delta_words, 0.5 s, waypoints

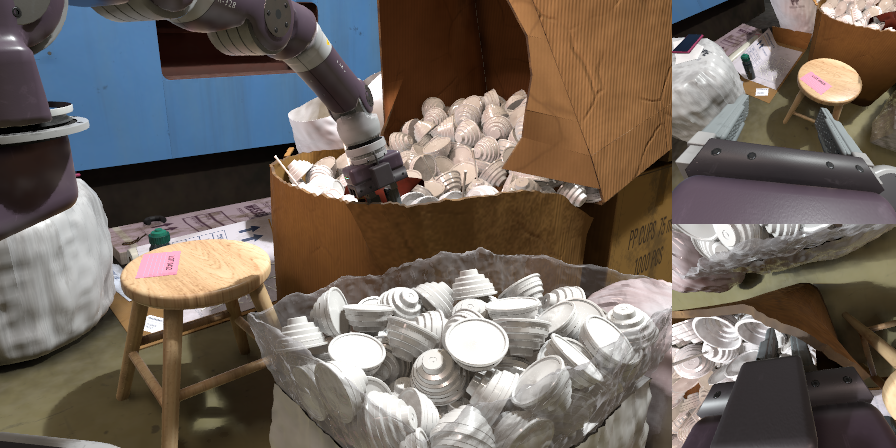R 92 305 892, 32 95 -5, -91 29 -30, 22. L -628 175 795, 41 47 78, 83 17 -53, 94. Camera 392, -1 32 95, 100 2 0

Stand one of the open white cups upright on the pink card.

R down 1 close 22 L right 0 tipaway 0
